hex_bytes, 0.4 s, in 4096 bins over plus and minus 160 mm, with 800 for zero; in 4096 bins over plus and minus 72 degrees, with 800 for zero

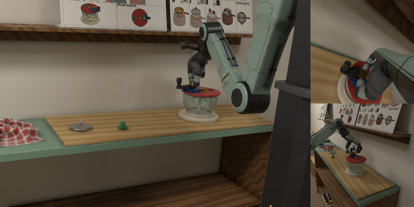R 181 333 1596, 1 100 0, -12 1 99, 19, tips 22 29 129, 23 82 130, 8 53 77, -13 51 69. Camera 1303, 2 25 97, 100 -7 0

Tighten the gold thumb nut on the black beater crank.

80D80A8067FC800457D777FF8297FD8097DC8078008038738017E885C
